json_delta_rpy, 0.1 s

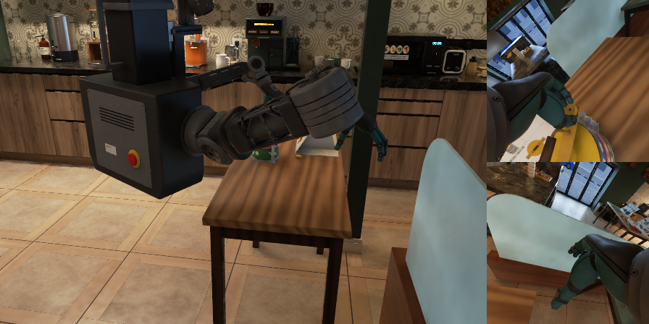R 362 -446 1054, 14 5 -99, 26 -96 -1, 96, tips 15 -12 123, 21 106 124, 4 106 125, -13 107 122. L 673 66 980, 0 0 -100, -18 98 0, 25, tips 16 -25 124, 24 -65 125, 7 -66 125, -10 -42 56. Base. Camera -627 -878 1438, 70 60 -38, 65 -76 0

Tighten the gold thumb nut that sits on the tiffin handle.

{"left": {"rotation": {"roll": 0.0, "pitch": -0.1, "yaw": 9.1}, "grip": 0.32}}
